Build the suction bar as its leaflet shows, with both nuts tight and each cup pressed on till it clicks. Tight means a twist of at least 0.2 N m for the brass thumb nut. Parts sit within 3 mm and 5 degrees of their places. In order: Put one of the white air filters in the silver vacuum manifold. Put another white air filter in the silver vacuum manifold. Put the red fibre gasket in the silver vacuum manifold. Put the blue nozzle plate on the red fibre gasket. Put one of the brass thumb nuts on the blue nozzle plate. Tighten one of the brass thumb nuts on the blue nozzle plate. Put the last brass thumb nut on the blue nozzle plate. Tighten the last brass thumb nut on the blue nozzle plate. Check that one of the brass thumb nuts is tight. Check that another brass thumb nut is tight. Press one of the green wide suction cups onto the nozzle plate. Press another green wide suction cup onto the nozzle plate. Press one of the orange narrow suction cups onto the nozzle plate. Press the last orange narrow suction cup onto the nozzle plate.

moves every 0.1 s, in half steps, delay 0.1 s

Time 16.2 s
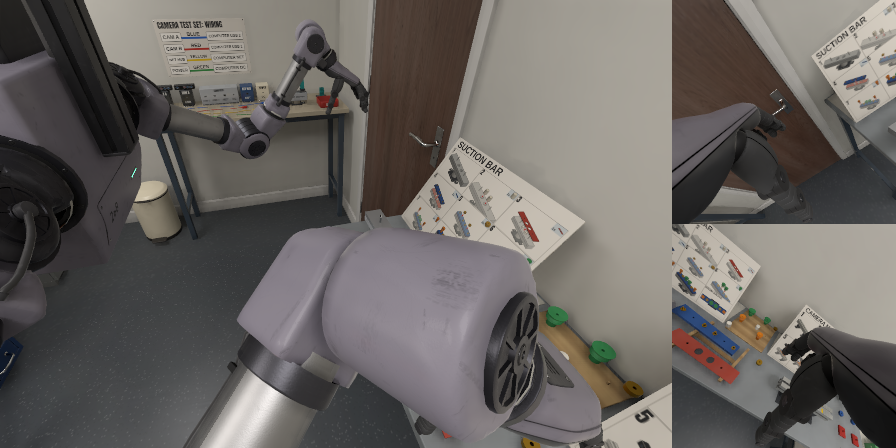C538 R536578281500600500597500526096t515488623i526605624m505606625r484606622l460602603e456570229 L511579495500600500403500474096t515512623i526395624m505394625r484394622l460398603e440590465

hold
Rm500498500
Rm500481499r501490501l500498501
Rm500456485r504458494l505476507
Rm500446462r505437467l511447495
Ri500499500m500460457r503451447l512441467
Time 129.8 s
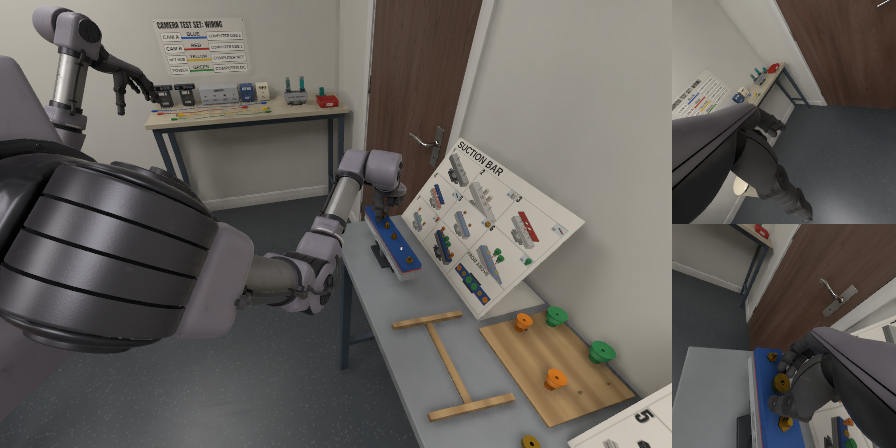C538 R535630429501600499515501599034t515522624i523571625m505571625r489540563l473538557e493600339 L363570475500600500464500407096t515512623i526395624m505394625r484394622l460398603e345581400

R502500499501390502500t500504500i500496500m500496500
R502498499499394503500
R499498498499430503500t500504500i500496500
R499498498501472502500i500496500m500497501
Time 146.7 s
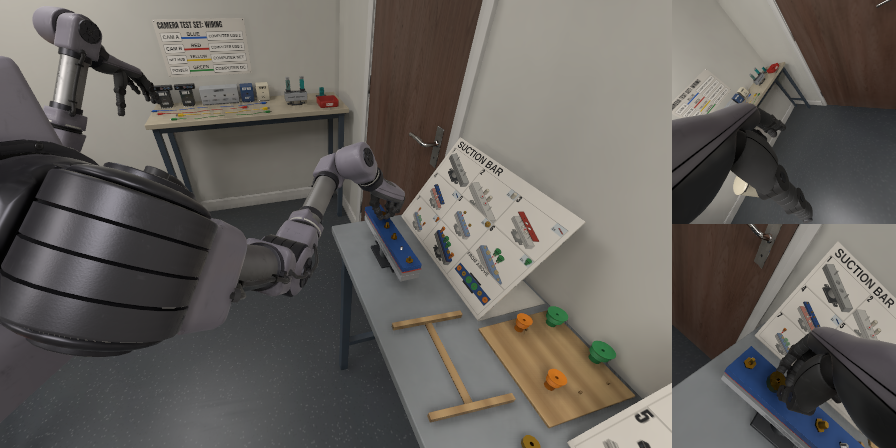C538 R536631428500600499592500539003t508538622i522561625m505551621r488543556l472540550e478598347 L363570474500600500464500407096t515512623i526395624m505394625r484394622l460398603e346581400

Rm500494497
R493496514t509522491i499487495m500495498
R493490514t504509497i500495498m500498499
R490484514t501496501i500501500m500501500
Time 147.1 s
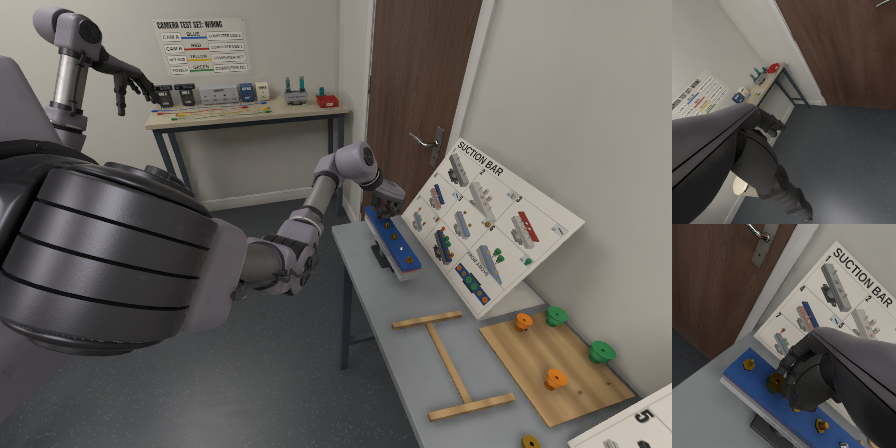C538 R537630428500600499592500539000t507543620i522560625m505550621r488543556l472540550e478598347 L363570474500600500464500407096t515512623i526395624m505394625r484394622l460398603e346581400

R490478514t501494502
R489476512
R489484509t503495502
R496488505t503497500i500502500m500501500
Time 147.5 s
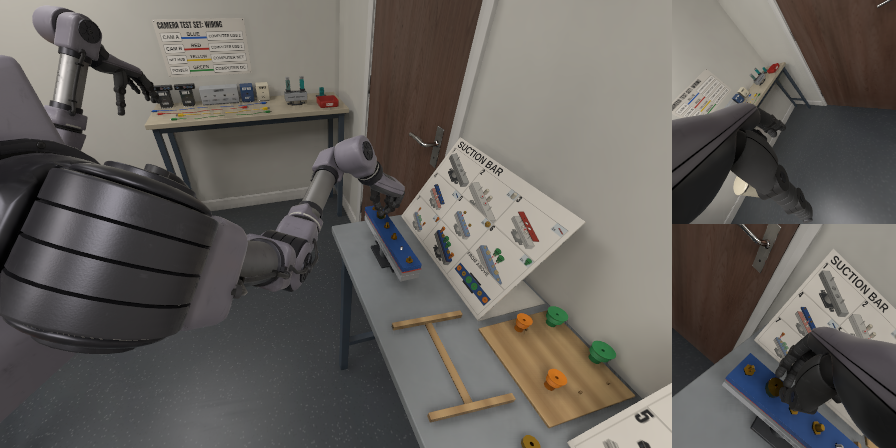C538 R535626430500600500592500539004t507537622i522561625m505552621r488543556l472540550e477597349 L363569475500600500465500406096t515512623i526395624m505394625r484394622l460398603e345581400

Rt504492501i501506500m500510502r500498505l500499504
Rt505489502i501510501m500515504r500497506l500499505
Rt505487502i501512501m500516503r500498507l500499505
Rm500512502r500499505l500499504
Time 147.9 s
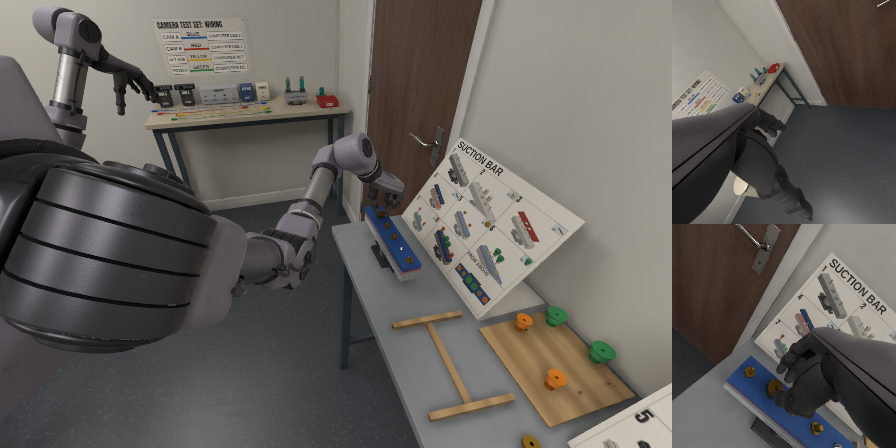C538 R535626429500600500592500539027t513526624i523571626m505566624r489540562l473539555e477597349 L363570475500600500465500407096t515512623i526395624m505394625r484394622l460398603e345581400

Ri500503500r500500504l500499504
Rt501497500l500499503
Ri500499500
Rt501499500
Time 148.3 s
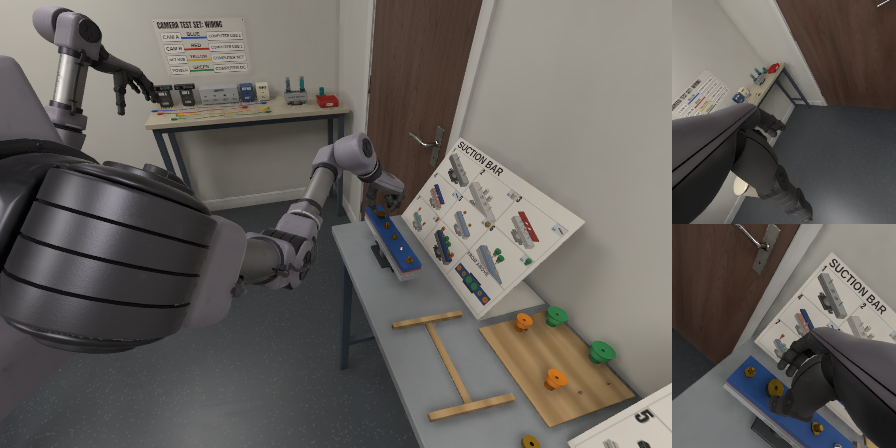C538 R535626429500600500592500539038t515520624i523574626m505573625r489540566l473538559e477597349 L363570475500600500464500407096t515512623i526395624m505394625r484394622l460398603e346581400

R500502500
R499510498
R499518498
R500520500
R500518500t500501500i500498500m500499500
